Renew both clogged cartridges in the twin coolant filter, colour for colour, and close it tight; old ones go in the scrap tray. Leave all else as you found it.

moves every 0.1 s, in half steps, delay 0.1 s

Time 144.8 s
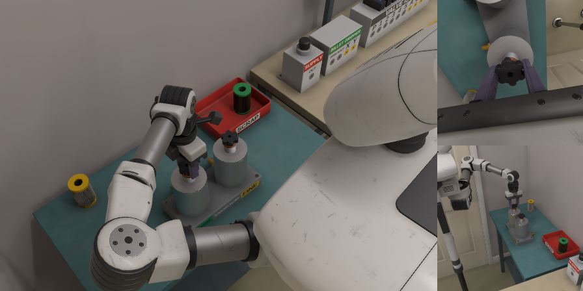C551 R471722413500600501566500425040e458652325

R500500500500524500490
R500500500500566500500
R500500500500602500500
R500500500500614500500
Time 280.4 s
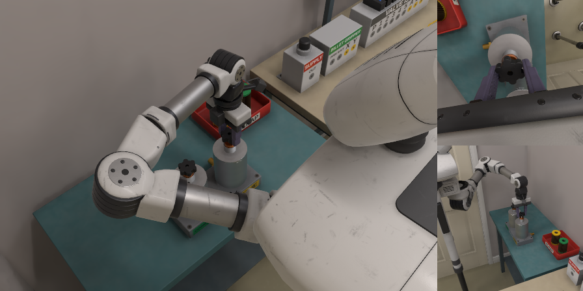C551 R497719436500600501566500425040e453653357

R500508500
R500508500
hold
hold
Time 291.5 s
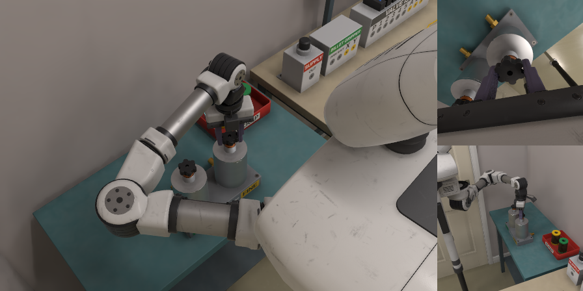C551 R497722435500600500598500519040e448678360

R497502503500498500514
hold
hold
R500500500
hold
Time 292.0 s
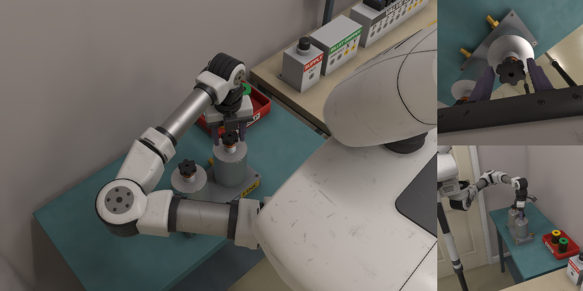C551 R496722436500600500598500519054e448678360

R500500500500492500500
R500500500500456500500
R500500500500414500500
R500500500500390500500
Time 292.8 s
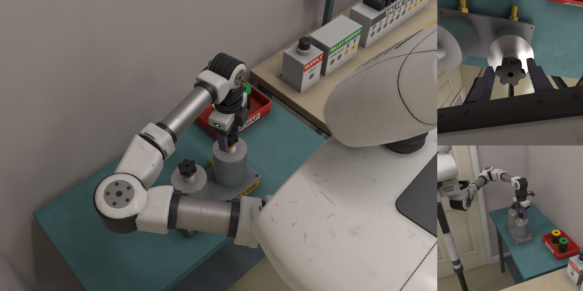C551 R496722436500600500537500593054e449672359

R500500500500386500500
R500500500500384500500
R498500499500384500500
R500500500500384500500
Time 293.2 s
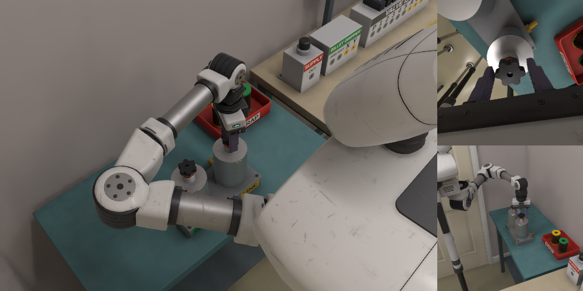C551 R496722436500600499459501591054e450666359

R500500500500384500500e505472494
R500500500500384500500
R500500500500386500500
R500500500500386500500
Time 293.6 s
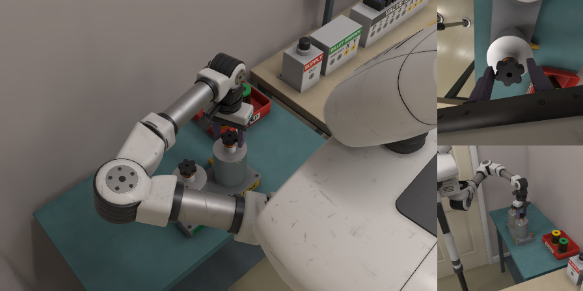C551 R496722436500600499406501533054e451660358

R500498500502384501500
R500498500500384500500e503488497
R501500498500386500500e497506497
R500502500500386500500
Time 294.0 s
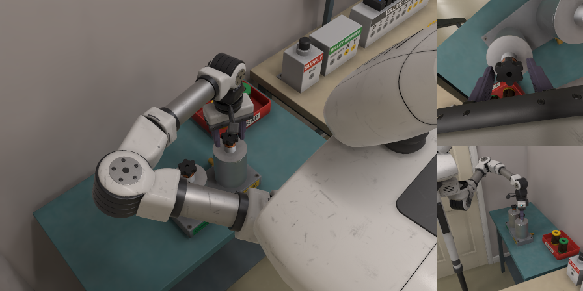C551 R496722436501600500411501455054e453653357

R500502500500384500500e498504499
R500498500500384500500e498504499
R500500500500384500500e500500500
R500500500500384500500e500502500
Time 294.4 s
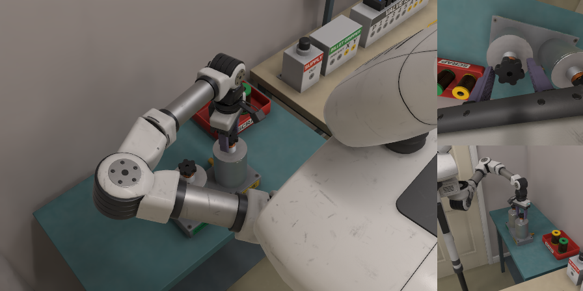C551 R496722436501600500470501404054e453654357

R500500500500384500500
R500500500500386500500e507480498
R498500499500392500500
R500500500500430500500
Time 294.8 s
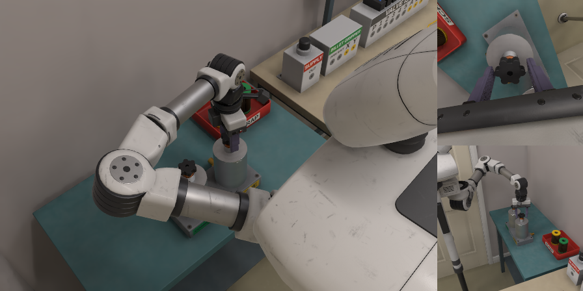C551 R496722436500600501548500412054e454652357

R500500500500470500500
hold
R500500500
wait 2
R500500500500500500460
R500500500500500500460
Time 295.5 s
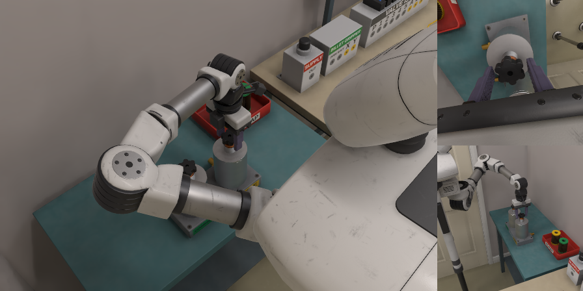C551 R496722436500600501566501425054e455649356

R500500500500500500460
hold
hold
R500500500500500500460
R500500500500500500490
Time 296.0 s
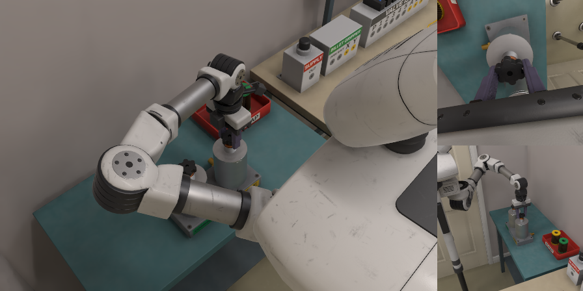C551 R496722435500600501566501425040e455649356

R500500500500500500490
R500500500500524500490
R500500500500568500500
R500500500500602500500e486540504
R500500500500614500500
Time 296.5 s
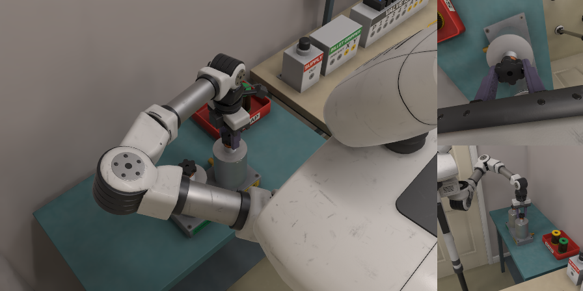C551 R496722435500600501558500418040e454651357

R500500500500614500500
R501500498500616500500
R501500498500616500500
R501500498500616500500e491538505
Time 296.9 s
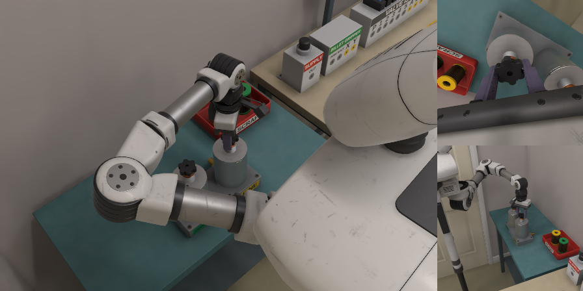C551 R496722436500600500473501404040e451659357

R501500498500616500500
R500500497500616500500
R500500497500616500500
R500500497500616500500
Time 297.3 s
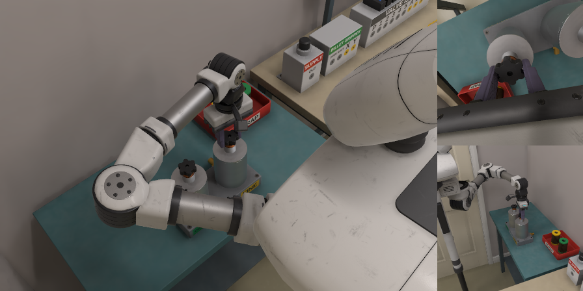C551 R496722436501600500412501453040e450665358

R498500496500616500500
R498500496500614500500e494536501
R498500496500614500500
R497500497500616500500
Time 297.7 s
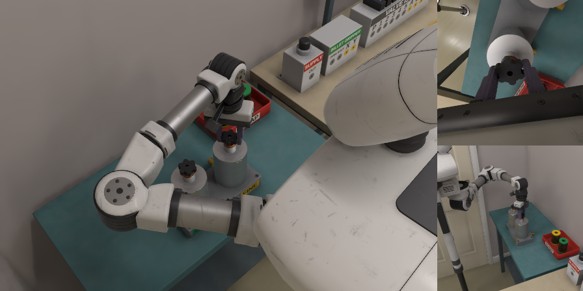C551 R497722436500600500405501531040e449671360

R497500497500616500500
R497500497500616500500
R497500497500616500500e498506496
R496500499500616500500e499486492
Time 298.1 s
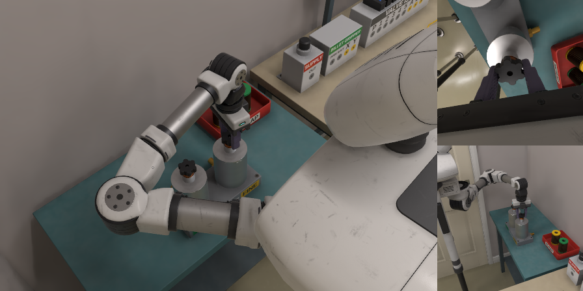C551 R497722436500600499456500590040e449676361

R496500499500614500500
R496500499500614500500
R496500499500616500500
R496500499500616500500e499494494
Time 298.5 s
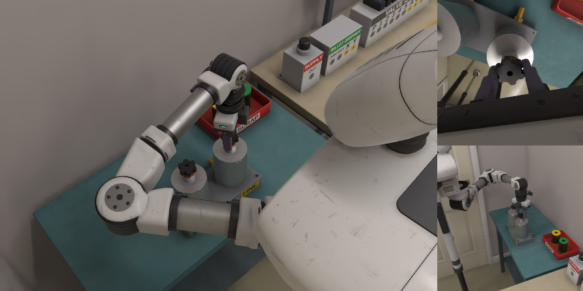C551 R497722436500600500535500594040e448676360

R494500501500614500500e501486496
R496500502500614500500
R496500502500592500500
R496500502500550500500
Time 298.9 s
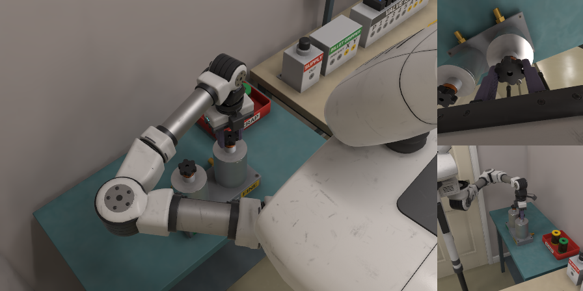C551 R497722436499600500587500549040e448676360

hold
hold
hold
R497500500500498500514
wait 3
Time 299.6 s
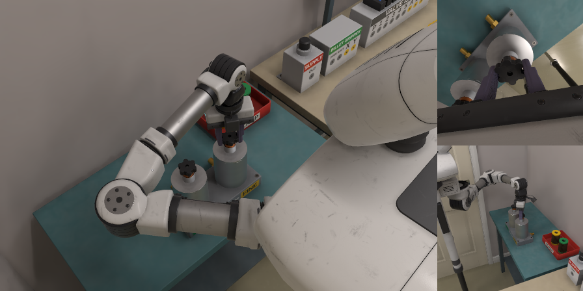C551 R497722435499600500598500519040e448677360

hold
R499500502
R502500501500476500500
R502500501500434500500
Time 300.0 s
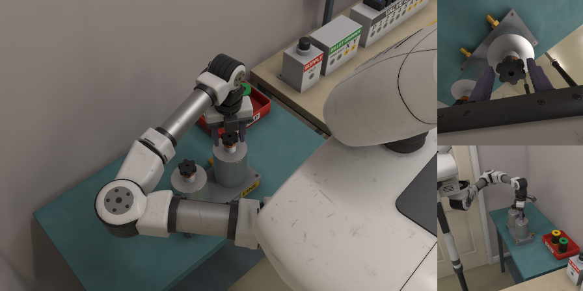C551 R496722435499600500598500519054e448677360

R500500500500398500500
R498500499500386500500
R500500500500384500500
R500500500500384500500
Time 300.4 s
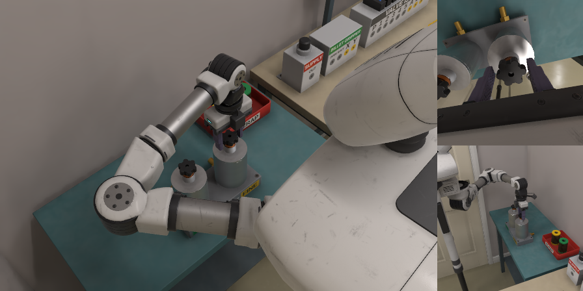C551 R496722436499600500571501571054e449673359

R500500500500384500500
R500500500500384500500
R500500500501384498500
R500500500501386498500
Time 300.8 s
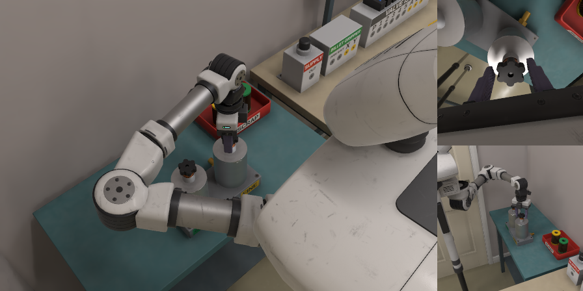C551 R496722436499600499498501600054e449668359

R500500500500386500500
R500498500500384500500
R500498500500384500500
R498500499500384500500
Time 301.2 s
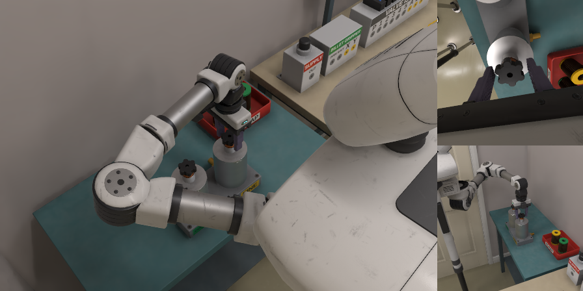C551 R496722436500600499426500568054e451661358

R500500500500386500500
R500500500500386500500
R500500500500384500500e503492497
R500500500500384500500e498504499
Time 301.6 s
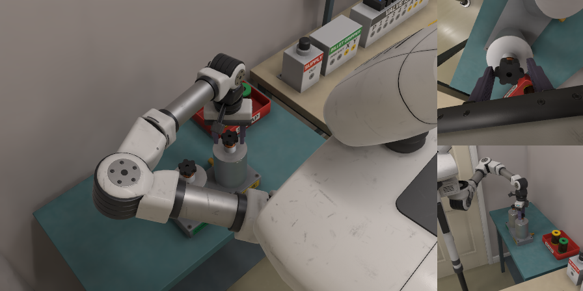C551 R496722436500600500400500494054e453654357

R502500501500384500500
R500500500500386500500e500502500
R500500500500386500500e498504499
R500500500500384500500e498506499
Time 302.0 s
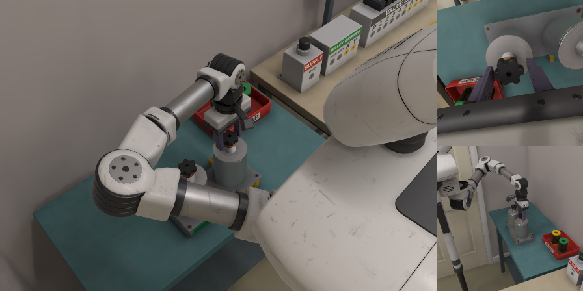C551 R496722436500600500435500424054e453653357

R500500500500384500500e500500500
R503500500500384500500e503492500
R500500500500384500500
R500500500500384500500e514466502
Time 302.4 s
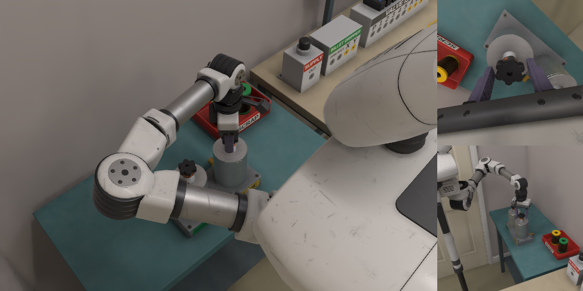C551 R496722436501600501510501401054e453654357

R500500500500410500500
R500500500500452500500
hold
hold
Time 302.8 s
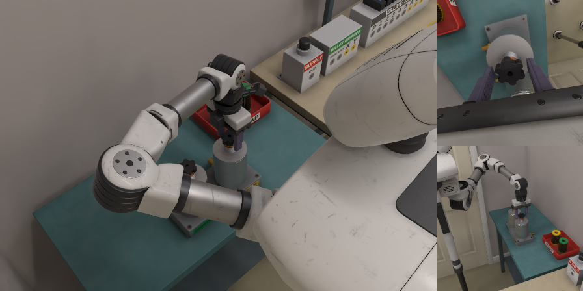C551 R496722436500600501565501424054e455648357

hold
R500500500500500500460
R500500500500500500460
R500500500500500500460
R500500500500500500460
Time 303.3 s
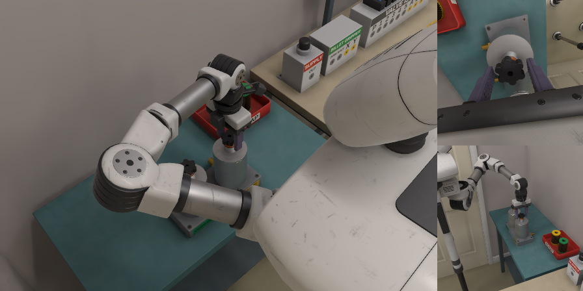C551 R496722436500600501566501425050e455648357

R500500500500500500490
R500500500500500500490
R500500500500524500490
R500500500500568500500
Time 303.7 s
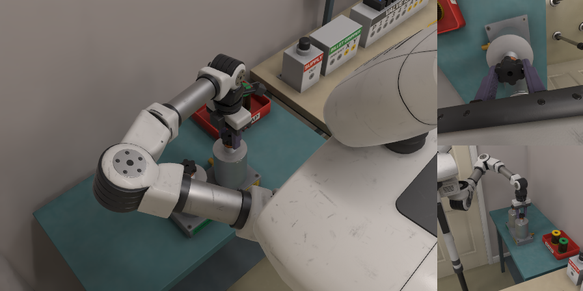C551 R496722436500600501566500425040e455648357

R500500500500602500500
R500500500500614500500
R500500500500614500500
R500500500500616500500e486544504
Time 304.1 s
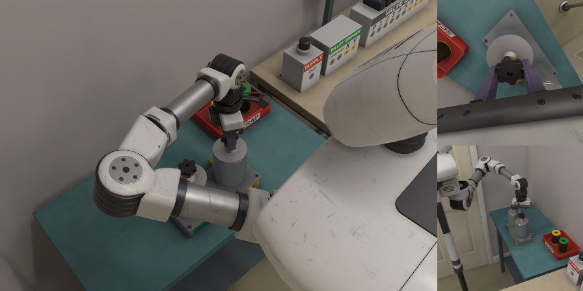C551 R496722436500600501513500401040e453654357

R500500500500616500500
R500500500500616500500
R500500497500614500500
R500500497500616500500
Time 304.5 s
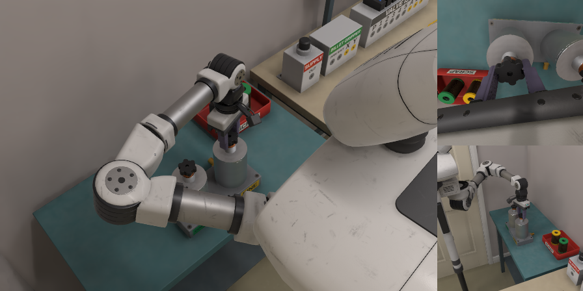C551 R496722436501600500437500422040e451661358

R500500497500616500500
R500500497500616500500
R498500499500616500500e495532503
R498500499500616500500
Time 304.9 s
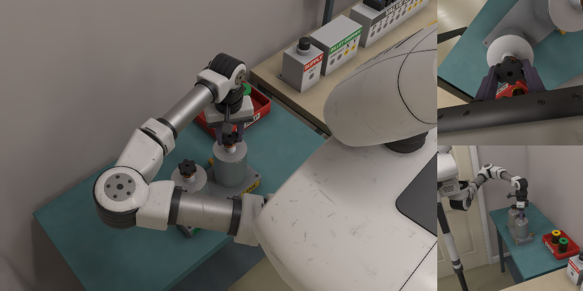C551 R496722436500600500400500491040e450667359

R497500497500614500500
R497500497500614500500
R497500497500616500500
R497500497500616500500e497530503
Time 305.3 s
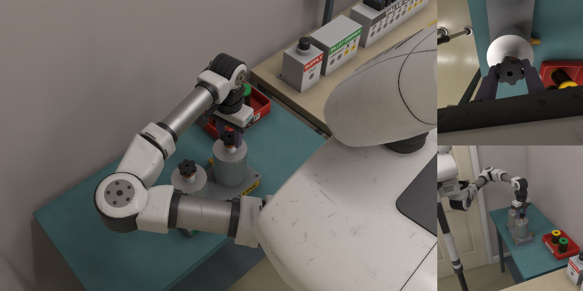C551 R497722436500600499424500565040e449673360

R497500497500616500500
R496500499500616500500e500508500
R496500499500616500500e501488496
R496500499500614500500
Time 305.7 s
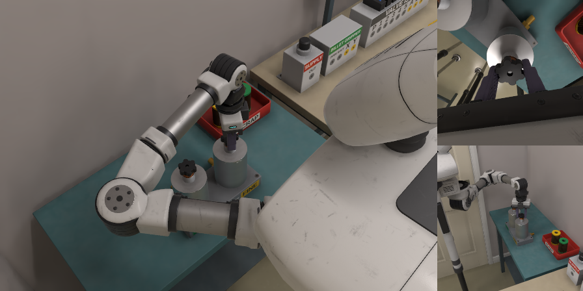C551 R497722436500600500496500600040e448677360

R496500499500614500500
R496500499500616500500
R497500500500616500500e501490498
R497500500500614500500e503476497
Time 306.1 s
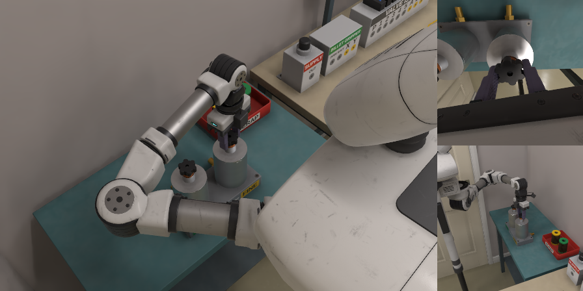C551 R497722436499600500561500579040e448678360

R497500500500590500500
R497500500500548500500
hold
R497500500500502500500
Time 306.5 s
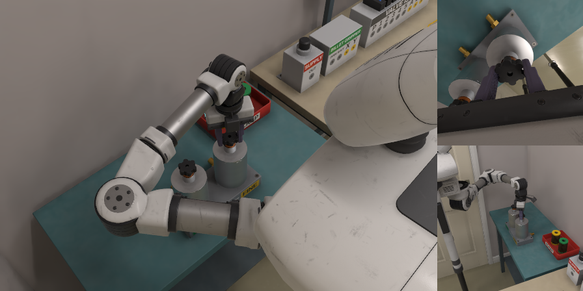C551 R497722436500600500598500520040e448676360

hold
hold
R497500500500498500514
hold
hold
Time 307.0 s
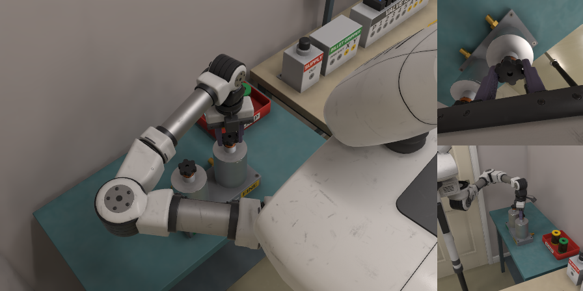C551 R497722436500600500598500519040e448676360

hold
hold
hold
R502500501500492500500
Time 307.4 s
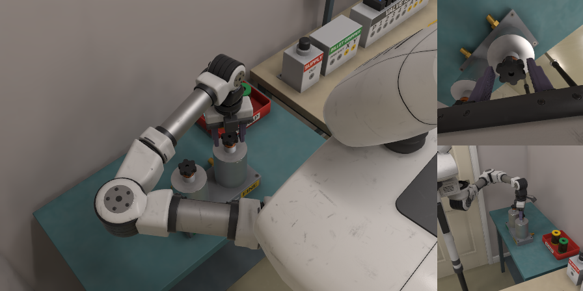C551 R496722436500600500598500519054e448676360

R500500500500456500500
R500500500500414500500
R500500500500390500500
R500500500500384500500
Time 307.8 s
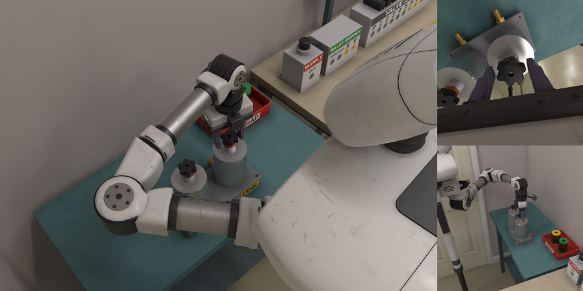C551 R496722436499600500583500555054e449674359

R500500500500384500500
R500500500500384500500
R500500500500386500500
R500500500500386500500
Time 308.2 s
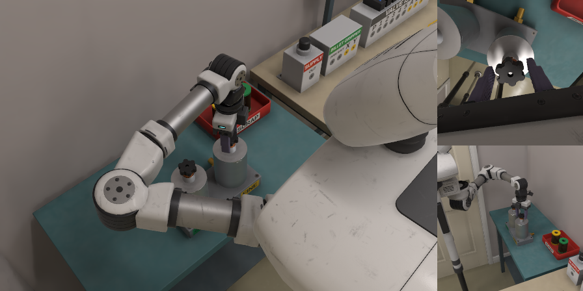C551 R496722436499600500527501596054e449668359

R500500500501384498500
R500498500501384498500
R500498500500384500500
R500500500500384500500
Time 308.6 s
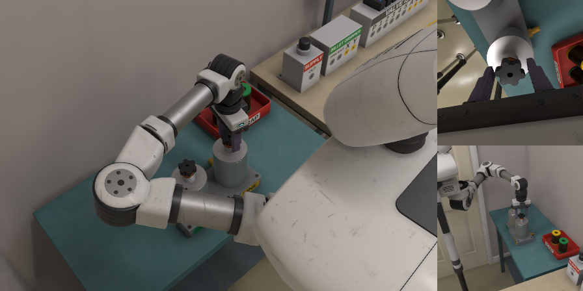C551 R496722436500600500441500581054e450662358

R500500500500384500500
R501500498500386500500
R500500500500386500500e507478498
R500500500500384500500e498506499
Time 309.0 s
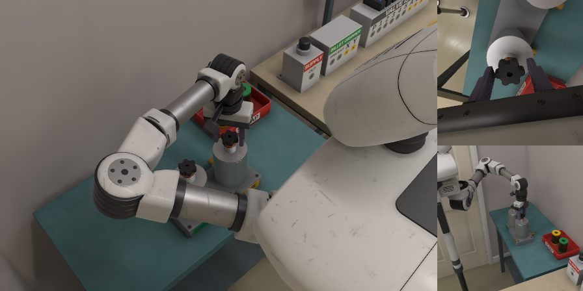C551 R496722436500600499401500514054e453655357

R500500500500384500500
R500500500500384500500e503492500
R500500500500386500500e498502499
R500500500500386500500
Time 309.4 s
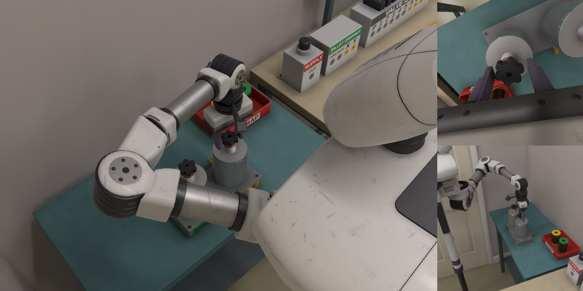C551 R496722436501600500422500438054e453653357

R500500500500384500500e499506502
R500500500500384500500e499506502
R502500501500384500500
R498500499500384500500e500502500
